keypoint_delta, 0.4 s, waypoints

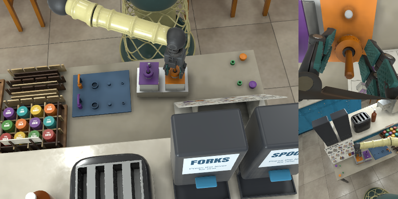R 41 1337 823, 0 100 -1, 95 -1 -31, 52. Camera 2289, -5 89 45, 100 5 0

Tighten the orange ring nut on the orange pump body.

R500500501508501441495501557
